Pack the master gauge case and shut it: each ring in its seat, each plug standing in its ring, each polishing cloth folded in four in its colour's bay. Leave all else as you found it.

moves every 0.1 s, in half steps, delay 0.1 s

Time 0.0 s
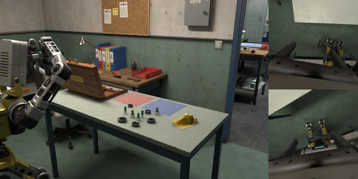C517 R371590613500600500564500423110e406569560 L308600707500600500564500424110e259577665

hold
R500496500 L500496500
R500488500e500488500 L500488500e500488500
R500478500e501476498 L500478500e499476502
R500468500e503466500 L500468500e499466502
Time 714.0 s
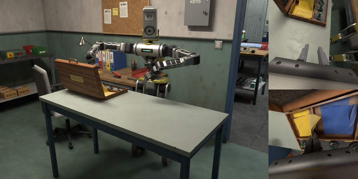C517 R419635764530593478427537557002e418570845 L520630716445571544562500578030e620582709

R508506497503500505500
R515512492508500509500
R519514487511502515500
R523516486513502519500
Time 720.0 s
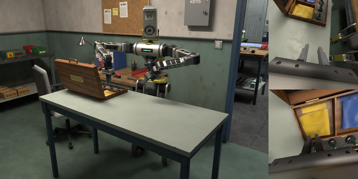C517 R447640746500600500421500562013e420567810 L520630715445571544562500578030e620581709

R497500503500500500504
R487496512
R472492523500500500508
R461488535
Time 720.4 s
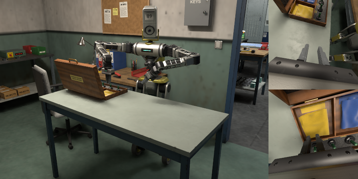C517 R445640748500600500421500562026e419567814 L520630715445571544562500578030e620581709

R455484543500502500509e491494556
R448480548e493494563
R444478550500500500508e495500567
R440480548
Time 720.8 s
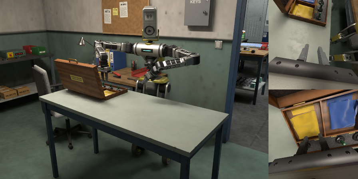C517 R434636757500600499422500562043e417566828 L520630715445571544562500578030e620582709

R437482546500500500509
R435484544499500502500
R434486543497500503509
R433484540496500505500
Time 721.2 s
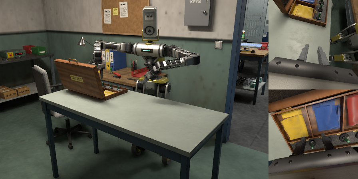C517 R420632767499600498422501562061e417569841 L520630715445571544562500578030e620582709

R433484540495502506506
R439486537495502506500
R449490535496500505504
R461494527
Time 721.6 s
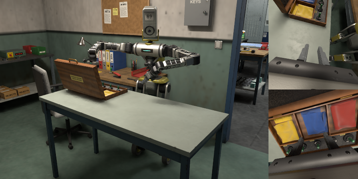C517 R406629776496600494422500563071e419572851 L520630716445571544562500578030e620582709

R472496518499500502500
R485498508
hold
R500500500
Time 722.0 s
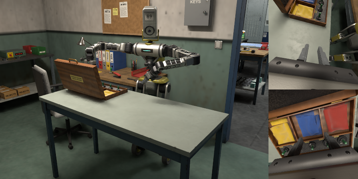C517 R401628779495600493422500562070e420572853 L520630716445571544562500578030e620582709

hold
R500500500499498502497
R500492500497492503500
R500480500498486506496
R500472497495480509500
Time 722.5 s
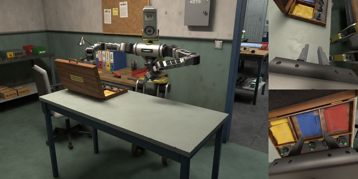C517 R401627779493599492419500559063e420572854 L520630716445571544562500578030e620582709

R497468495494474510495
R494464495492470512500
R491460495492470512495
R492460493492470512500
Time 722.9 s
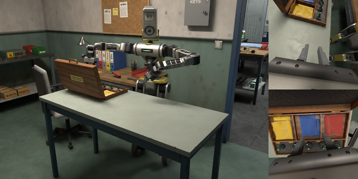C517 R400619778488598485409495542053e421573857 L520630715445571544562500578030e620582709

R492462493494468513496
R492462491494468513500
R492460488492470512495
R490462487491470513500
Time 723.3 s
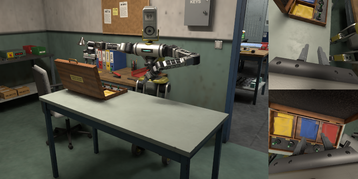C517 R398610776483596476403487520044e422573859 L520630716445571544562500578030e620582709

R486464485491468513495
R486462485492468512500
R486460485492470512495
R486464483492470512500
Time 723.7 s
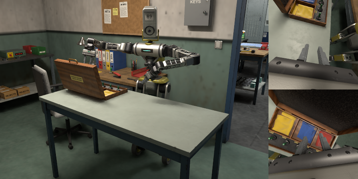C517 R396602773481592466402479497034e422572859 L520630716445571544562500578030e620582709

R486466483492470512495
R486466483492468512500
R485464484492470512497
R487466484492472512500
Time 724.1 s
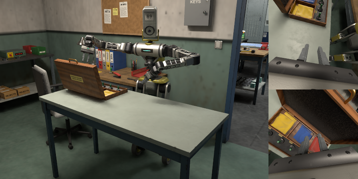C517 R393595770482589457407470478029e422572858 L520630716445571544562500578030e620582709

R490470487494476510500
R494478489495482509500e501488496
R494484492496486507500
hold
